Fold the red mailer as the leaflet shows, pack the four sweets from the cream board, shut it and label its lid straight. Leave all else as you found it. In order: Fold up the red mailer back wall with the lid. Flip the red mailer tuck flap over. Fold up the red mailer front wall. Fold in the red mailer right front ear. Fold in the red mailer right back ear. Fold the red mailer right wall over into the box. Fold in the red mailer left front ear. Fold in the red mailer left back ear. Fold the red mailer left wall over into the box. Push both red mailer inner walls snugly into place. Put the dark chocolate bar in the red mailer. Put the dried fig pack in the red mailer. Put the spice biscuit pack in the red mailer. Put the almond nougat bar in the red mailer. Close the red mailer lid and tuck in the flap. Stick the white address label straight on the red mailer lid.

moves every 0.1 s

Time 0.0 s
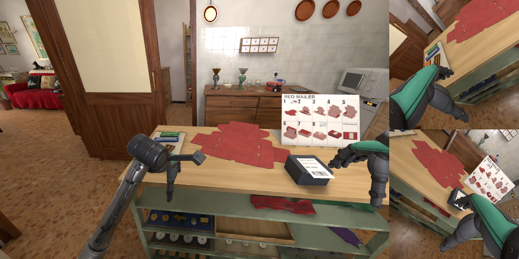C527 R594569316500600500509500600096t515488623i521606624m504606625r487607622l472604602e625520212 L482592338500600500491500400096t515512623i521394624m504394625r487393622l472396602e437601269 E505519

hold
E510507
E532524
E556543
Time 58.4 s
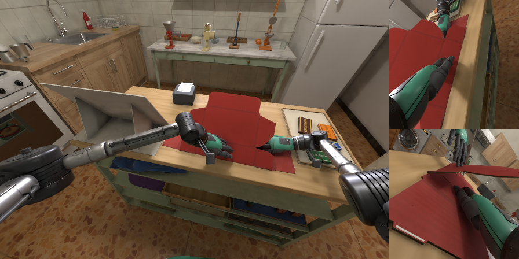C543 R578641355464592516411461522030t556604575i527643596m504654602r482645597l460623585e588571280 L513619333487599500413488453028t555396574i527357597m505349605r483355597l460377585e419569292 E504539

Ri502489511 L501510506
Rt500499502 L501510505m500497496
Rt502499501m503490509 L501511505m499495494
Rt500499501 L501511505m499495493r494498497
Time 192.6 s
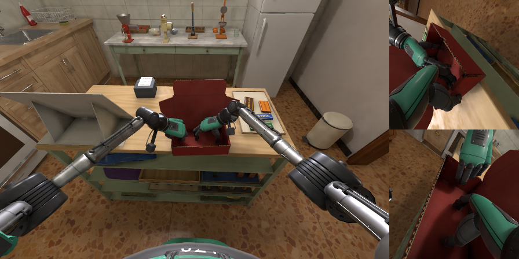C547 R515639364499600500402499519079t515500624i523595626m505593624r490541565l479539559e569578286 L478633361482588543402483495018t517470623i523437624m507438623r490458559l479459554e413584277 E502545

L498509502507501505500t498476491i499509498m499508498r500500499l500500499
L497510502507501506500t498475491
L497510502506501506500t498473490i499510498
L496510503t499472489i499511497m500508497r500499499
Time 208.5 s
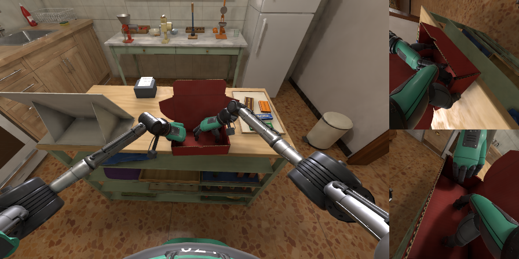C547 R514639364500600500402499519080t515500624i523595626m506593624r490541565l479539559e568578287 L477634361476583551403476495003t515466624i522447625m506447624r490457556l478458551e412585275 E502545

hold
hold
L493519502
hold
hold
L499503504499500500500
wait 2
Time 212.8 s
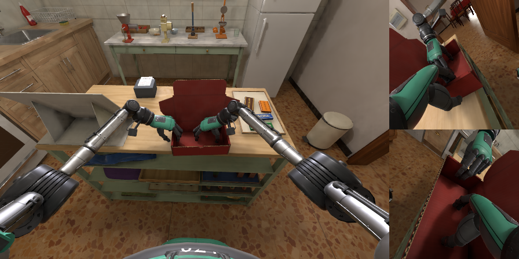C547 R515639363499600500402499519080t515499624i523595626m506593624r490541565l479539559e569578286 L475632358520598501402521493026t515474625i524433625m506432625r490460565l479461559e418583281 E502545

L499513501r501500502
L499515501
L499518501
L498519501
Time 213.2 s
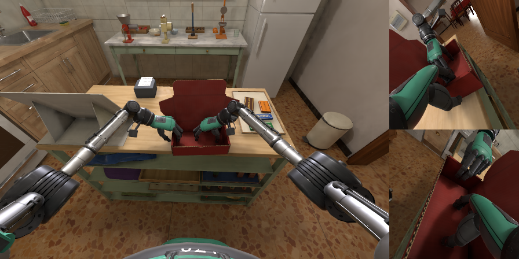C547 R515639364500600500402499519080t515499624i523595626m506593624r490541565l479539559e568578287 L476632359521598503402521494026t515474625i524433625m506432625r491459563l479461559e418583282 E502545

R503517498 L498520501496500502500
L498521500r499500505
L497522500
hold
L497521500r500500506
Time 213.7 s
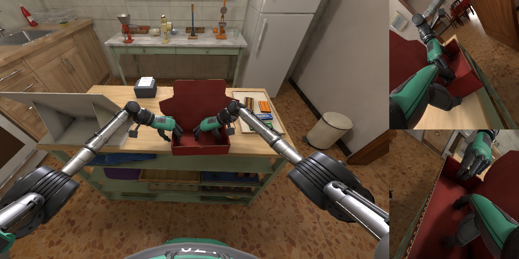C547 R515639364500600501402499519080t515500624i522595626m506593624r490541565l479539559e568578287 L476632359521598504402521494026t515474625i524433625m506432625r490459563l479461559e418583282 E502545

hold
Lt500501500r500501507
Lt500502500i500498500m500498500
hold
Lr500501508
hold
R503518498 Lr500501509
hold
L498517500r500500508
L498511500r500499508
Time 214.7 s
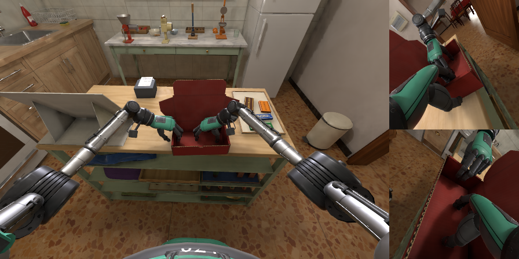C547 R515639364500600501402499519080t515499624i522595626m506593624r490541565l479539559e568578287 L476632359521598504402521494030t515476625i524431625m506431625r490461566l479461560e418583282 E502545

L499504500495500500500
L501498500496500497500
L503500501498500493500r500499503
R504517497 L503506502499500491500r500499501
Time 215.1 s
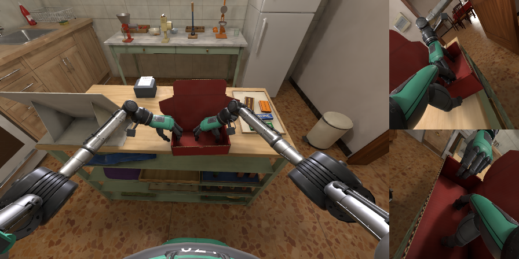C547 R515639363499600500402499519080t516499624i523595626m506593624r490541565l479539559e569578286 L476631358526597501404526493030t515476625i524431625m506431625r490460572l479461559e418584280 E502545

R504516497 L501508502499500493500r500500496
Lr500500496
R503516497 Lr500500496
L500506501
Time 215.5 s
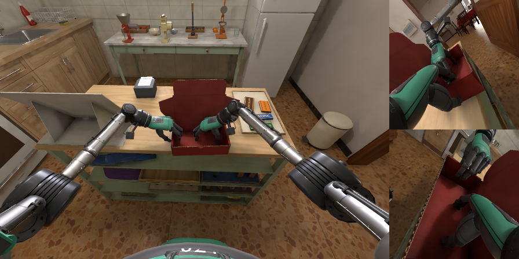C547 R515639363499600500402499519080t516499624i523595626m506593624r490541565l479539559e569578286 L477631358533595501406533493030t515476625i524431625m506431625r490459567l479461559e419584280 E502545

Lr500500498
L499508501r500501499
L499510501
L499513501
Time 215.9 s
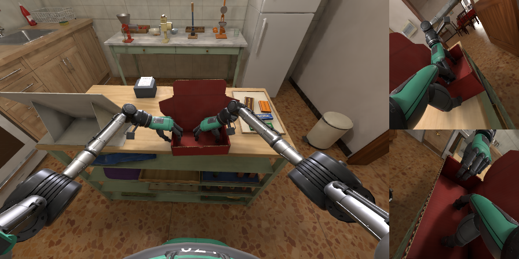C547 R515639364499600500402499519080t515499624i523595626m506593624r490541565l479539559e569578286 L477632358533594502406533494030t515476625i524431625m506431625r490459565l479461559e419585280 E502545

L498515501
L497518500498500501500
L497520500
R503517498 L497520500497500501500
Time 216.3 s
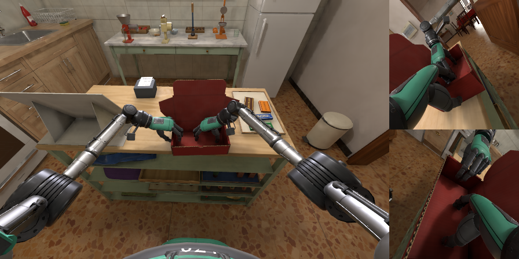C547 R514639364500600500402499519080t515500624i523595626m506593624r490541565l479539559e568578287 L477632359533594504406533495030t515476625i524431625m506431625r490459563l479461559e420585281 E502545

L497521500r500502504
hold
Lr500503505
R503518498 Lr500503506
hold
Lt500498500i500501500m500501500
L497520500497499506500t500494500i500505500m500505500r500501504
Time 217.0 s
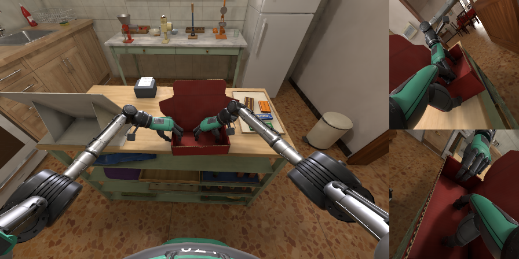C547 R515639364500600501402499519080t515500624i523595626m506593624r490541565l479539559e568578287 L477632359533594505406534495029t515475625i524431625m506431625r490460563l479461559e420585281 E502545

L499517501500499511500t500494500r500500503
L501514502503499514500t500494500i500505500m500505500
L502511503504499515500t500495500i500505500m500505500
L503508504505499516500t500495500i500505500m500505500
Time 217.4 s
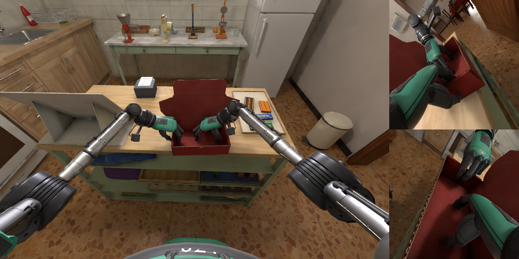C547 R515639364499600500402499519080t515499624i523595626m506593624r490541565l479539559e569578287 L477633360516598513402517495016t515468625i524437625m506437625r490460562l479461559e417585279 E502545

L504505504506499516500t500495500i500505500m500505500
R503517497 L505502505506499516500t500499500i500505500m500505500
L505499505507499515500i500505500m500505500
L503499504508500512500t499499499i500506500m500505500
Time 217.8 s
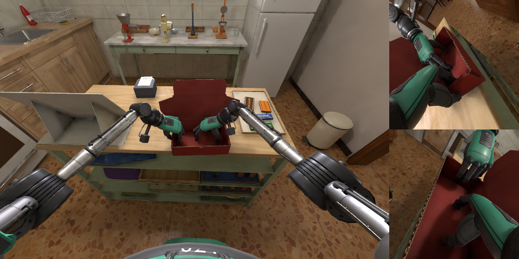C547 R515639363499600500402499519080t515499624i523595626m506593624r490541565l479539559e569578286 L477633361494597523400495494009t516468625i524443626m506444626r490460566l479461560e416583279 E502545

L501501502507501508500i500506500m500505500
L499504501507502506500t499492498i499502499m500502499
R504516497 L498505500507502506500t501476492i497508496m499508495r500500498l500500498
L498506500507501506500t504463483i496515492m499514491r500500497
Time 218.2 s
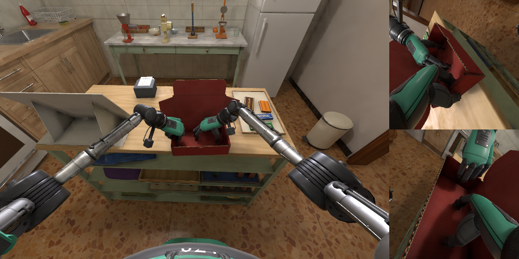C547 R514639363499600500402499519080t515499624i523595626m506593624r490541565l479539559e569578286 L477633361484593534401485495005t515466625i524445626m506446625r490460566l479461559e414583278 E502545

L498507501506501505500t506459477i495520489m499519488r500500497l501500497
L498508500506502505500t505460478r500500497
L497509499506502506500i494520490r500500497l501499498
L496510500506501506500m499518489r500500497l500500498
